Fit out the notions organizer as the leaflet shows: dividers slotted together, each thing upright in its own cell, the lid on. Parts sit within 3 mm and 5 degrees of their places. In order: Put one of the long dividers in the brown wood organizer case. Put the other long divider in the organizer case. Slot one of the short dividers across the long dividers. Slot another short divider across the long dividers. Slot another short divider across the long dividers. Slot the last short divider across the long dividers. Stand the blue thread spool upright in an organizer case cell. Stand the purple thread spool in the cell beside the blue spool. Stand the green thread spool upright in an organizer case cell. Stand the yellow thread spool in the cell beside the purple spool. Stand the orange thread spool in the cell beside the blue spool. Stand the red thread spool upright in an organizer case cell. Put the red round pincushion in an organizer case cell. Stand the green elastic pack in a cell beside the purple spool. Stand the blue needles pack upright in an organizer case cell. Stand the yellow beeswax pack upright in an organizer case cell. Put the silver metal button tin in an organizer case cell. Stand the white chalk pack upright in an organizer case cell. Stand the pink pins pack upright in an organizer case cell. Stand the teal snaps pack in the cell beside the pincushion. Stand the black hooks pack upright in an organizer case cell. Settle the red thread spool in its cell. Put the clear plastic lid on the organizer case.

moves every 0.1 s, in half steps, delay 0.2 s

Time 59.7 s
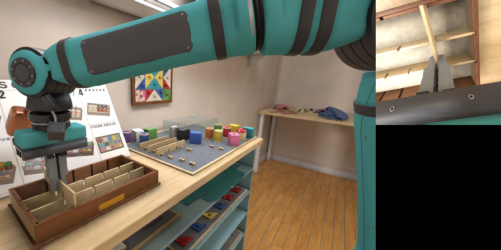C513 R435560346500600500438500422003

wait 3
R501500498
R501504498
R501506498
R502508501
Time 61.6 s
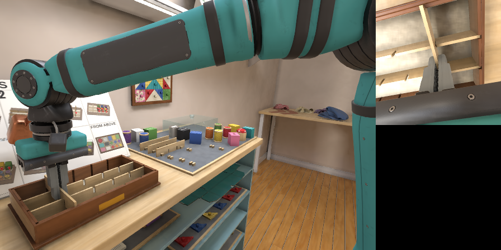C513 R434566346500600500438500422003

R503510500
R503508500
R503508500
R503506500
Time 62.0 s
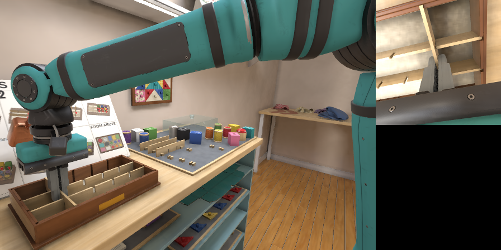C513 R435567346500600500438500422003

R502504501
R500504500
hold
R501502498
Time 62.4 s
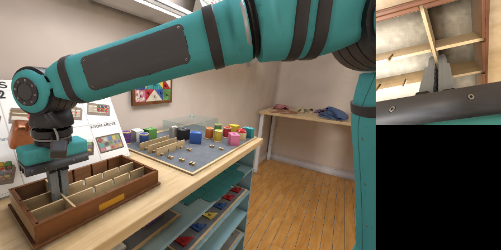C513 R435568346500600500438500422003

hold
R503502500
hold
hold
R503500500502500501515
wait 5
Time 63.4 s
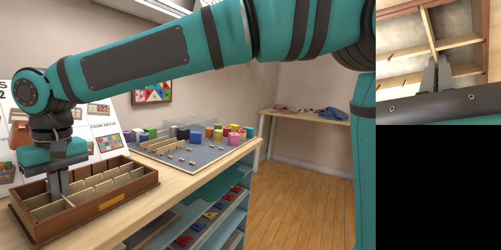C513 R435568346500600500438500422003

hold
hold
R502484501
R502468501
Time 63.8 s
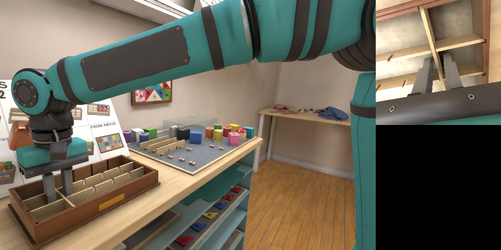C513 R435569346500600500438500422018

R502444501500500500504
R505426504500498500500
R513412519500490500500
R523408538500480500500
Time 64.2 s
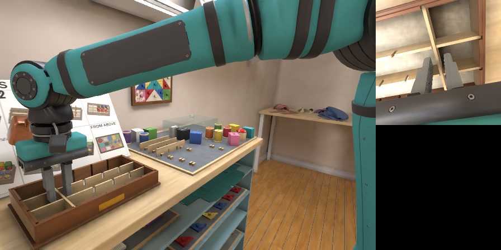C513 R435563346500600500438500422022

R539426563500468500500
R549454582500460500500
R557478597500452500500
R560492604500450500503
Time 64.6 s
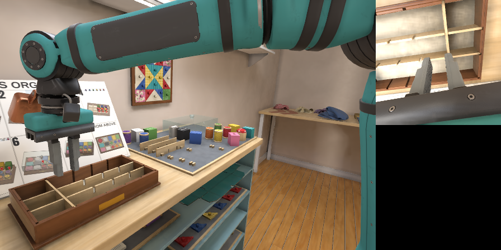C513 R440551355500600500451500413022

R561494605500448500500
R561498605500448500497
R562498603501448498500
R564498602501448498500
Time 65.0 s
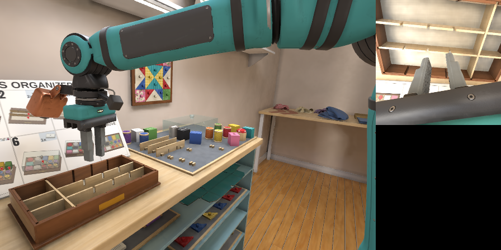C513 R448550368499600500473499404020

R564496602503448500500
R565496600502448501500
R564496602502448501500
R564498602500448500500
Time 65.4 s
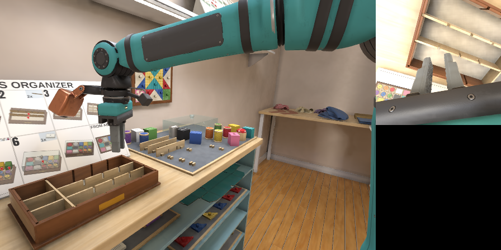C513 R457551384499600500500500400020

R562498603501448498500
R562498603501448498500
R562498603501448498500
R561496602501448498500
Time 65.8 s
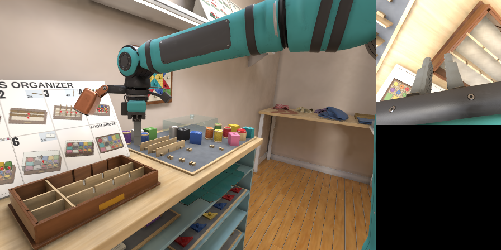C513 R467550401499600500530500405020

R559496601501448498500
R559496598500450500500
R557496594500452500500
R555498590500454500500
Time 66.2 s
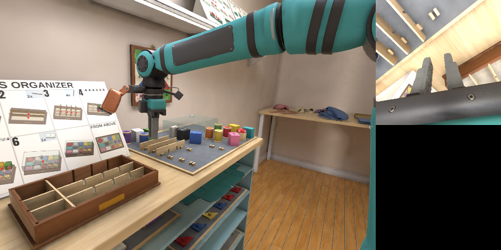C513 R475550414500600500552500415020

R552500585503458500500
R547508578503460500500
R540522567503466500500
R532540552501474498500
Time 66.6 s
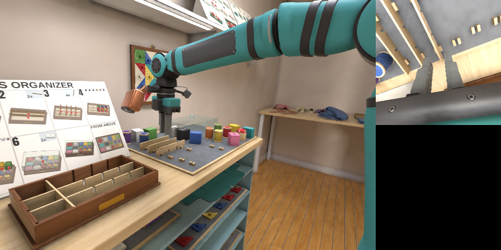C513 R483551428499600500570500429020

R522552533501482498500
R513558519
R508556506
R504552501
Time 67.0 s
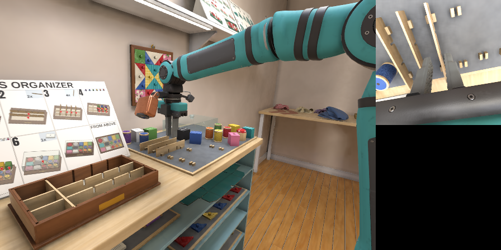C513 R487558435500600500578500438020

R501546498
R501536498
R500528497
R501520496
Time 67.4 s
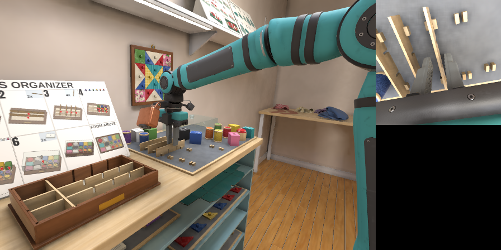C513 R487566435500600500579500438020

R501512496
hold
R501500498
hold
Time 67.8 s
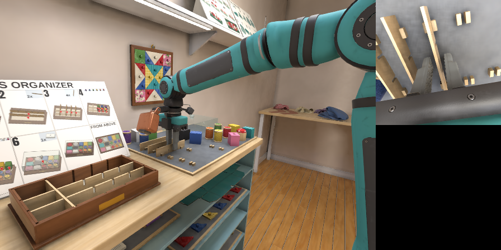C513 R487568435500600500579500438020

hold
R501498498500500500480
hold
hold
hold
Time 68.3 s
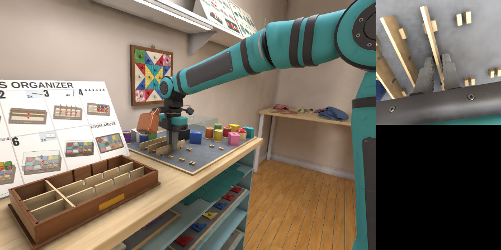C513 R487568435500600500579500438003

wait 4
R501496496
hold
hold
R501488496
R501478498
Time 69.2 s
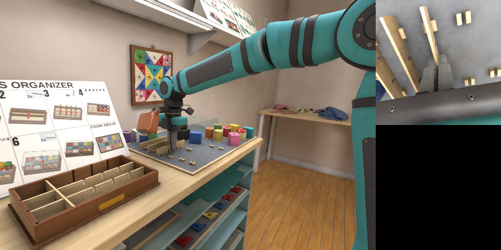C513 R487568435500600500579500438003

R500460497
R500446497
R498430496500502500500
R495420491500506500500
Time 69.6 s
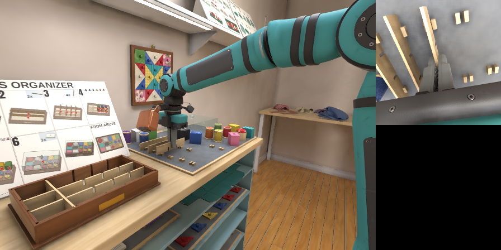C513 R487563435500600500579500438003

R486418473500516500500
R475426451500526500500
R465448432500538500500
R460470420500544500500
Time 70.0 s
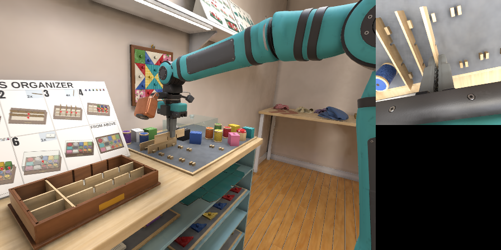C513 R485553432500600500575500434003

R455486413500548503500
R455494411500550503500
R455498411500550503500
R456498409499550502500
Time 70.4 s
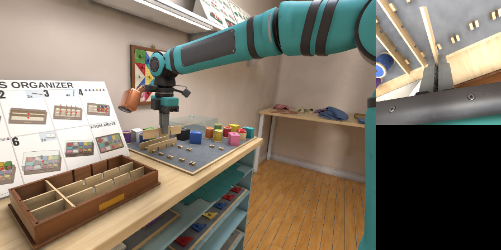C513 R479550420500600500557500418003

R455496411499550502500
R455494411499550502500
R455496411500552500500
R452496411500550500500
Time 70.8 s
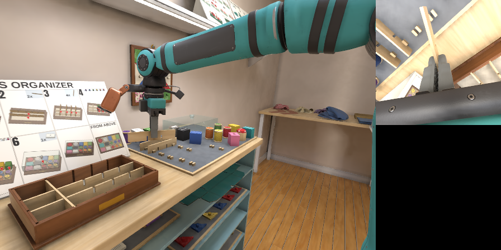C513 R472549407500600500533500406003

R452498411502550501500
R452498411500550503500
R453498412500550503500
R455498413499548502500
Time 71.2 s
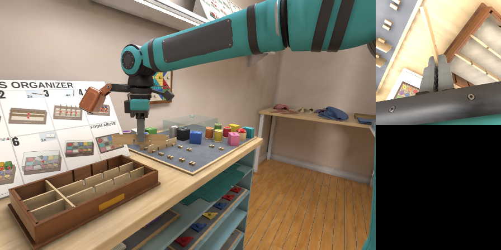C513 R463549393500600501504501400003

R457498417499546502500
R460498420499544502500
R463498425499542502500
R463498428499540502500
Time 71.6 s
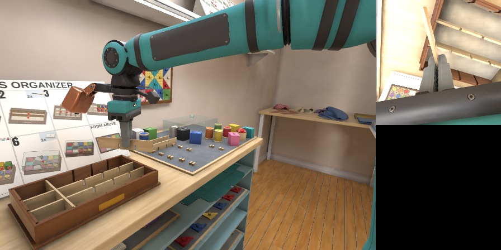C513 R456549381499600501480501402003

R467498434499538502500
R467498436500536500500
R470498442500532500500
R471498445500530500500
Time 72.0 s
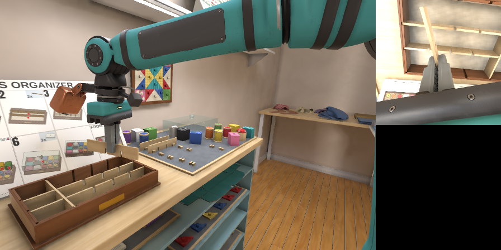C513 R452550372499600501463500407003

R474498447499528502500
R475500451499528502500
R477502455499524502500
R481506461500522500500
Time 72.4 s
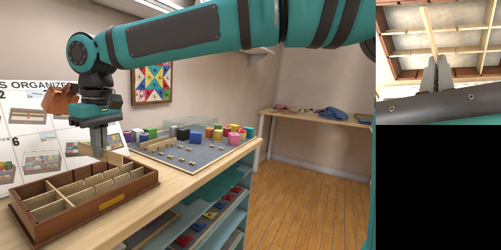C513 R447550363499600501448500415003

R483514468500518500500
R487524471500516500500
R492530481
R498532490
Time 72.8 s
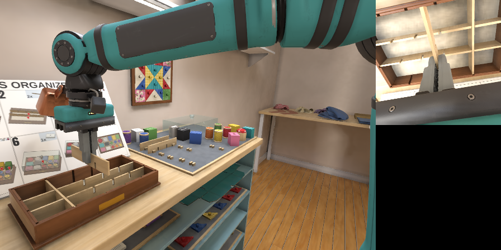C513 R444552359499600501440500420003

R501528496
R501524498
R501518498
R501514498
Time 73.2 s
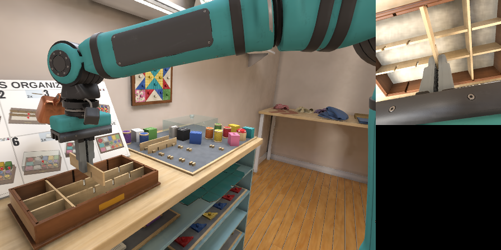C513 R444556357499600501438500421003

hold
hold
hold
hold
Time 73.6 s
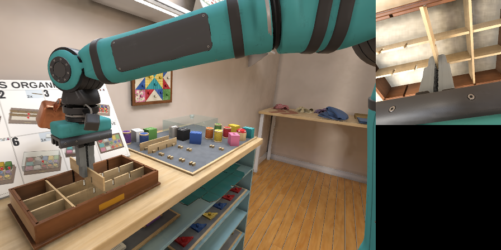C513 R444558357499600501438500421003

hold
hold
hold
R503498503
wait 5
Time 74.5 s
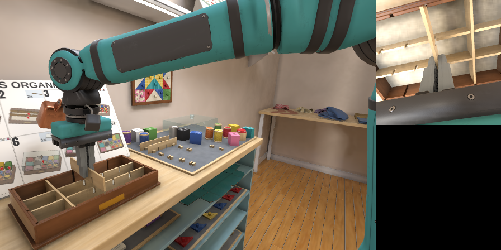C513 R444559358499600501438500421003

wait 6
R504498498
R504500498
hold
hold
R501500498
R503500500
R501500498
R501500498
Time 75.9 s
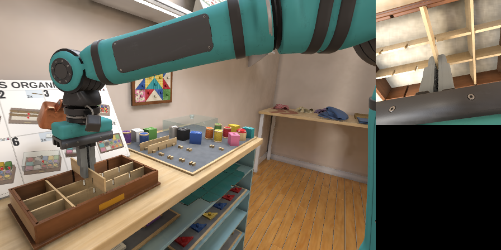C513 R444559357499600501438500421003

R501500498
hold
R503500500
R503500500
hold
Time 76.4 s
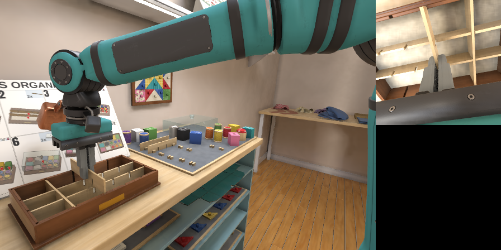C513 R444559357499600501438500421003

R503500500
hold
R501500498
R501500498
hold
R501500498
R503502500
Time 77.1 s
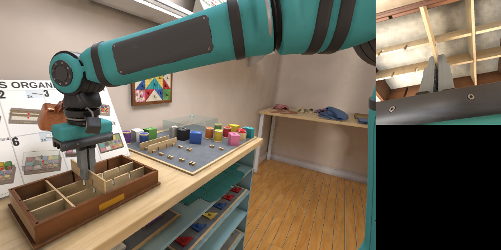C513 R444560357499600501438500421003

hold
R503502500
hold
hold
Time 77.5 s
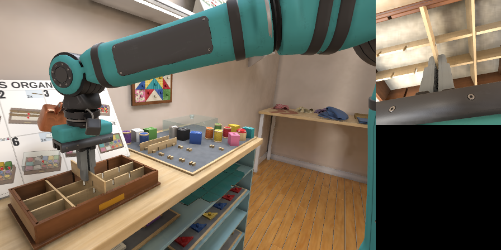C513 R444561357499600501438500421003

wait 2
R500500500
R500502500
R501506498
R503510500
R503510500
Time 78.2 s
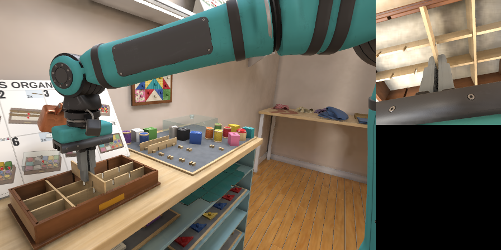C513 R444561357499600501438500421003

R503510500
R500510500498500499500
R500508500
R500508500
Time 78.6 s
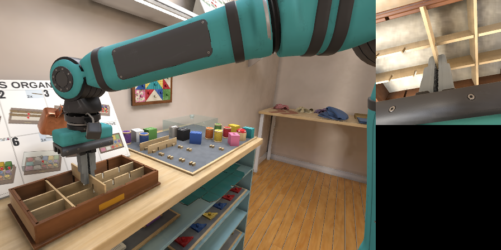C513 R444563357499600501438500421003

R503506500
R503506500
hold
R503504500
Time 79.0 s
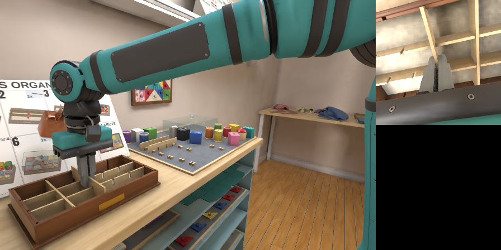C513 R444565357500600500438500421003

R501506498
R501508498
R501510498
R503508500
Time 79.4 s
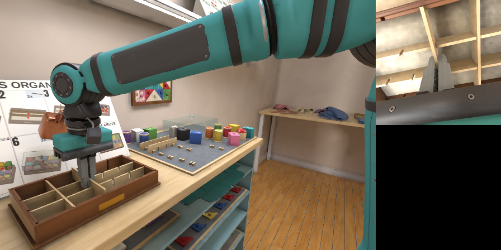C513 R444566357500600500438500421003

R503508500
R503506500
R501506498
hold
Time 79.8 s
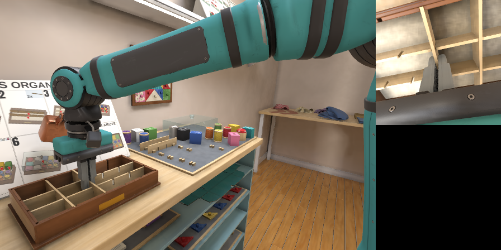C513 R444567357500600500438500421003

R501502498
hold
R502500501
R502502501
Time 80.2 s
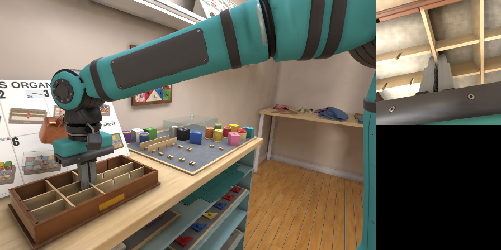C513 R444568357500600500438500421003

hold
hold
R501500498500500500515
R501498498
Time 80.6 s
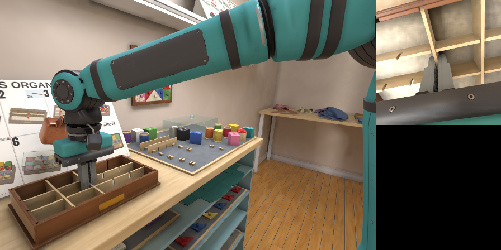C513 R444568357500600500438500421003

hold
hold
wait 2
R502484501
R503470500502500501504
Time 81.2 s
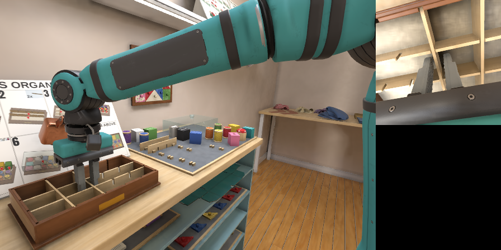C513 R444568357500600500438500421018

R503446500
R503428503500502500500
R507412516500510500500
R513408537500520500500
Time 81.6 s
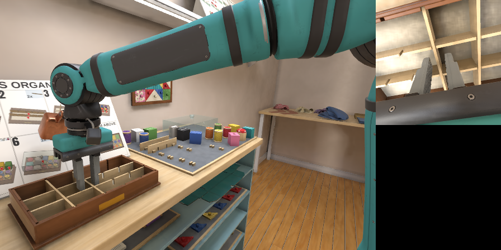C513 R444561357500600500438500422022

R526428560500534500500
R534454578500542500503
R538478589500548500500
R540490593500550500495
